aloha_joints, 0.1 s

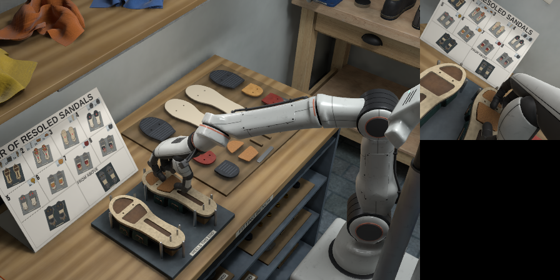R joints -26 1 111 -32 41 32, 587 236 891, -1 7 -100, 100 0 -1, 20, tips 24 38 155, 24 94 157, 9 64 89, -14 61 79, -31 59 72. Torso joints 326. Base. Camera -232 1146 2130, 45 -61 -66, -79 -61 2
[-0.460, 0.018, 1.939, -0.566, 0.707, 0.551, 0.15, 0.024, 0.038, 0.155, 0.024, 0.094, 0.157, 0.009, 0.064, 0.089, -0.014, 0.061, 0.079, -0.031, 0.059, 0.072, 0.326, 0.000, 0.000, 0.000]

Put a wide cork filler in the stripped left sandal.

[-0.460, 0.019, 1.939, -0.566, 0.708, 0.551, 0.16, 0.024, 0.036, 0.155, 0.024, 0.095, 0.157, 0.009, 0.064, 0.089, -0.014, 0.062, 0.079, -0.030, 0.059, 0.073, 0.326, 0.000, 0.000, 0.000]
